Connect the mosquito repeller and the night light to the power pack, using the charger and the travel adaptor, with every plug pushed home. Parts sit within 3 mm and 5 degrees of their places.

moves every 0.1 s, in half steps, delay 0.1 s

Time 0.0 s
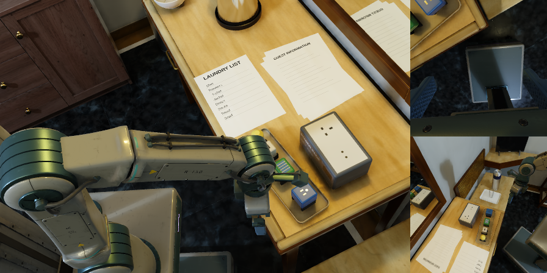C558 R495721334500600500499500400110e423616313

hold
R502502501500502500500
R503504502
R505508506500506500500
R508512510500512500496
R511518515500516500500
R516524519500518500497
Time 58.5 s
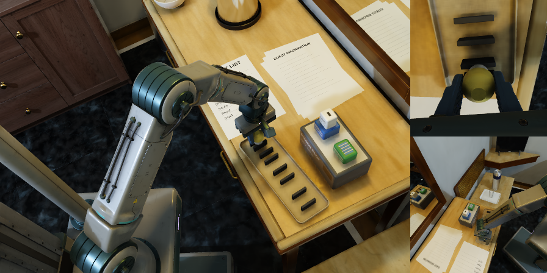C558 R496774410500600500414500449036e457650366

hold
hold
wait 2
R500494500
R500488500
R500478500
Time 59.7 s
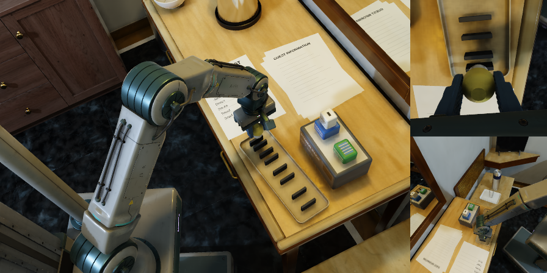C558 R496763410500600500414500449036e454645363

R521432498500502500500
R526430494
R533426494500502500500
R539426496500504500500
R546430497
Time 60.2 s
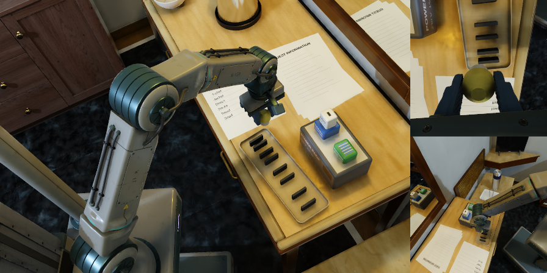C558 R503745409501600500413500450036e451639356

R552438495499504502500
R559442495500504500500
R561446493500504500500
R561454493500504500500
R559466495500504500500
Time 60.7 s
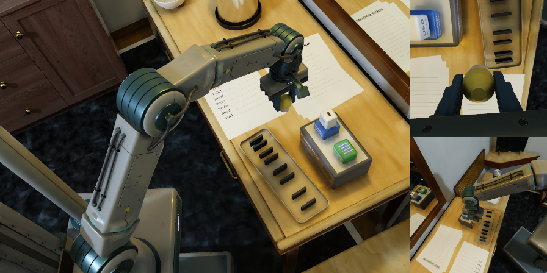C558 R517728408500600500411500454036e454639354

R558478494500504500500
R556486493500504500500
R556492493500506500500
R557498495
R552500495501504498500
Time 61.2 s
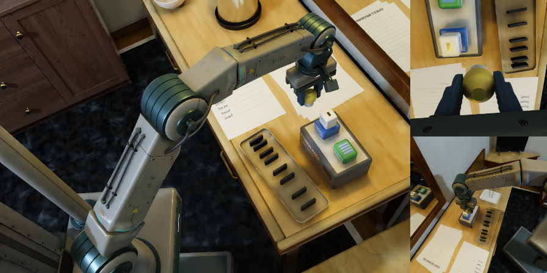C558 R533724406500600499410499457036e463646355

R548500494
R541500494500502500500
R534502497500502500500
R523502499500502500500
R516500499
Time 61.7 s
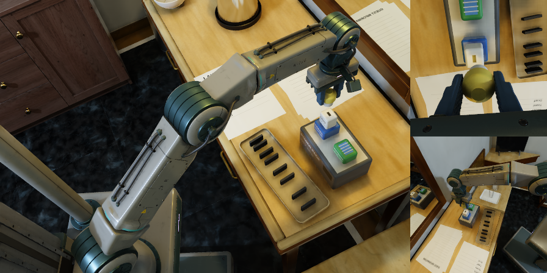C558 R544724405500600500409500459036e471654356

hold
R504500498
hold
hold
R500502500
R499504502
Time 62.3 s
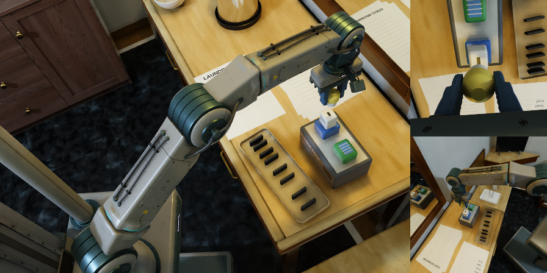C558 R545724405500600500409500460036e473656356

R499508502
R500510500
R500514500
R500516500
R500518500
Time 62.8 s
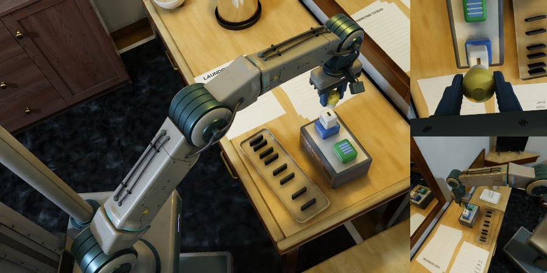C558 R545726405500600500409500460036e473657357

R500520500
R499520502501502498500
R498518503
R499514502
R500514500
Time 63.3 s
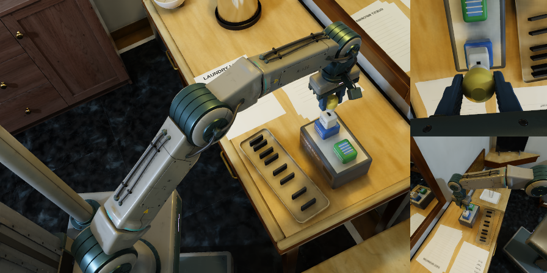C558 R545732405501600500408501460036e473658357

R499510497
R499504497
hold
hold
R500500500
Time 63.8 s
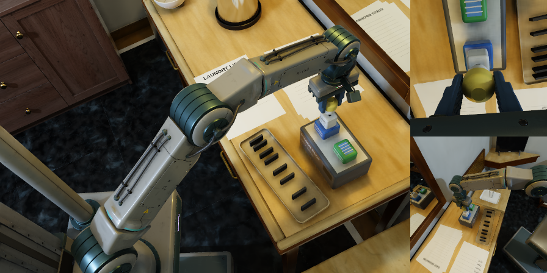C558 R545734405501600500408501460036e473658357

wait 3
R501500498
R501502498
hold
R499502497
R499502497
R500504500
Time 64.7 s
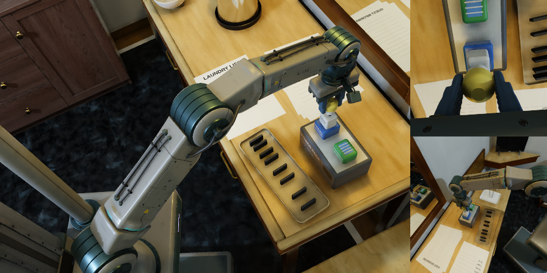C558 R545734405501600500408501460036e473658357

R499504502
R499504502
R500504500
R501504498
R501504498
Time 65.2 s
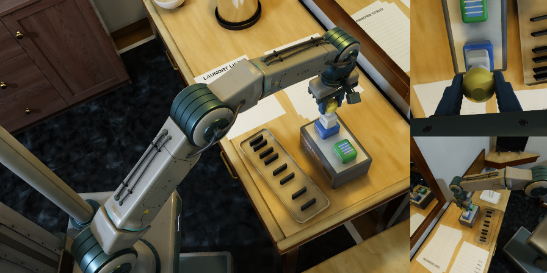C558 R545735405501600500408501460036e473658357

hold
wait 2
R500502500
R500504500
R498506499
R498508499
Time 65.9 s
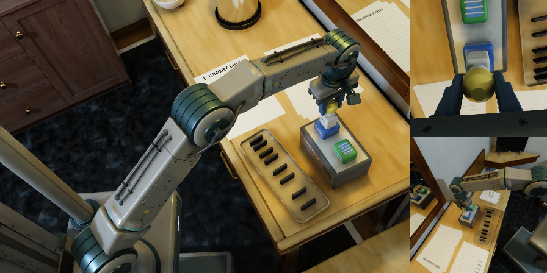C558 R545736405501600500408501460036e474658357

R498508499
R498508499
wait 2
R497508501
R497510501
R499512502
